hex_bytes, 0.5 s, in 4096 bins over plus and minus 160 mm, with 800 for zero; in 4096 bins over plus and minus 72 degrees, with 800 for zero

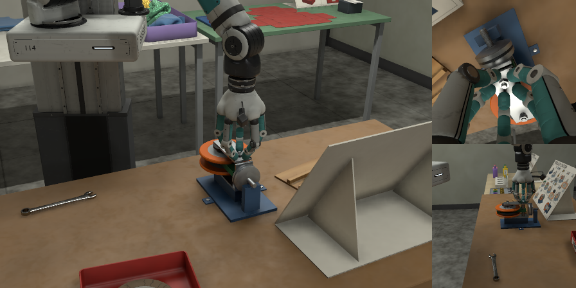R 58 534 1037, 0 100 0, -57 0 82, 24, tips 0 -20 146, 19 -6 147, 12 16 147, -12 16 147, -19 -6 147. Camera 664, 0 45 89, 100 -1 0

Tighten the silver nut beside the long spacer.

800800800800800800FFF80087280178382E8077B979780383C79D80488182E804
